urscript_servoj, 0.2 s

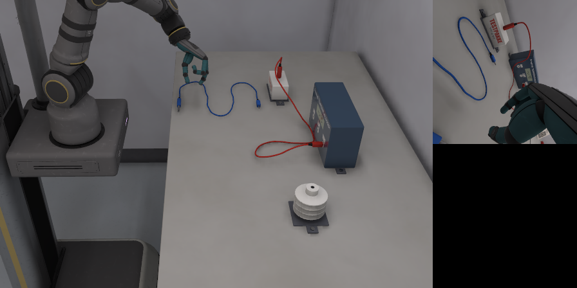R joints 18 15 68 119 117 -77 -98, 383 128 97, -12 -49 -87, 97 -25 1, 16, tips 13 20 104, 13 59 105, 5 37 62. Torso joints 492. Base. Camera 400 -1122 791, 3 80 -59, 100 -3 1
servoj([0.3227, 0.2654, 1.1852, 2.0836, 2.0462, -1.3516, -1.7119])
rq_move(206)
set_thumb([0.013, 0.020, 0.104])
set_index([0.013, 0.059, 0.105])
set_middle([0.005, 0.037, 0.062])
set_torso([0.492])
set_base([0.000, 0.000, 0.0000])

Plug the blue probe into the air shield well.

servoj([0.0521, 0.4149, 1.1437, 2.0960, 1.9267, -1.5510, -1.6987])
set_thumb([0.013, 0.019, 0.104])
set_index([0.012, 0.059, 0.105])
